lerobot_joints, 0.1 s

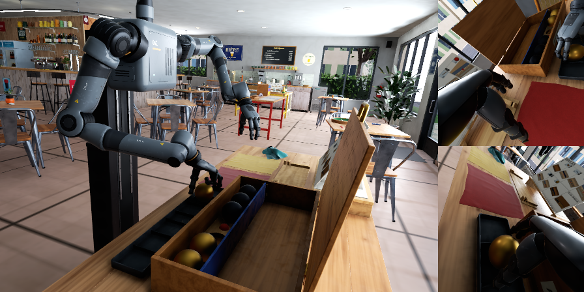R joints -24 16 -16 108 -144 52 134, 345 -79 60, 0 0 -100, 67 74 0, 93, tips 17 -8 123, 29 102 125, 6 102 125, -13 40 67. L joints 63 95 -106 132 37 -15 38, 441 230 223, 0 0 -100, -71 71 0, 89, tips 17 6 124, 28 -100 125, 6 -100 125, -13 -40 66. Torso joints 813. Base. Camera 658 -1014 495, -26 93 -26, 96 29 6
{"right_j1.pos": -24.1, "right_j2.pos": 16.3, "right_j3.pos": -15.9, "right_j4.pos": 108.0, "right_j5.pos": -144.2, "right_j6.pos": 52.0, "right_j7.pos": 133.8, "right_grip.pos": 97, "right_thumb_x.pos": 16.6, "right_thumb_y.pos": -8.0, "right_thumb_z.pos": 123.3, "right_index_x.pos": 28.6, "right_index_y.pos": 102.0, "right_index_z.pos": 124.7, "right_middle_x.pos": 5.6, "right_middle_y.pos": 101.8, "right_middle_z.pos": 124.7, "right_ring_x.pos": -13.1, "right_ring_y.pos": 39.9, "right_ring_z.pos": 66.5, "left_j1.pos": 63.5, "left_j2.pos": 95.5, "left_j3.pos": -105.7, "left_j4.pos": 132.0, "left_j5.pos": 36.5, "left_j6.pos": -14.8, "left_j7.pos": 37.9, "left_grip.pos": 93, "left_thumb_x.pos": 16.6, "left_thumb_y.pos": 6.2, "left_thumb_z.pos": 123.8, "left_index_x.pos": 28.4, "left_index_y.pos": -99.5, "left_index_z.pos": 124.6, "left_middle_x.pos": 5.6, "left_middle_y.pos": -99.9, "left_middle_z.pos": 124.6, "left_ring_x.pos": -13.1, "left_ring_y.pos": -40.3, "left_ring_z.pos": 66.5, "t1.pos": 812.7, "forward.pos": 0.0, "left.pos": 0.0, "turn_left.pos": 0.0}

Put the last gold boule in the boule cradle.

{"right_j1.pos": -22.9, "right_j2.pos": 17.1, "right_j3.pos": -16.7, "right_j4.pos": 105.0, "right_j5.pos": -142.3, "right_j6.pos": 50.5, "right_j7.pos": 131.6, "right_grip.pos": 97, "right_thumb_x.pos": 16.8, "right_thumb_y.pos": -7.4, "right_thumb_z.pos": 123.7, "right_index_x.pos": 28.5, "right_index_y.pos": 101.9, "right_index_z.pos": 124.8, "right_middle_x.pos": 5.6, "right_middle_y.pos": 102.0, "right_middle_z.pos": 124.7, "right_ring_x.pos": -13.2, "right_ring_y.pos": 39.9, "right_ring_z.pos": 66.6, "left_j1.pos": 63.4, "left_j2.pos": 95.5, "left_j3.pos": -105.7, "left_j4.pos": 132.0, "left_j5.pos": 36.5, "left_j6.pos": -14.8, "left_j7.pos": 37.9, "left_grip.pos": 93, "left_thumb_x.pos": 16.7, "left_thumb_y.pos": 5.6, "left_thumb_z.pos": 123.7, "left_index_x.pos": 28.1, "left_index_y.pos": -98.7, "left_index_z.pos": 124.6, "left_middle_x.pos": 5.6, "left_middle_y.pos": -100.1, "left_middle_z.pos": 124.6, "left_ring_x.pos": -13.3, "left_ring_y.pos": -39.9, "left_ring_z.pos": 66.1, "t1.pos": 812.9, "forward.pos": 0.0, "left.pos": -0.1, "turn_left.pos": 0.0}
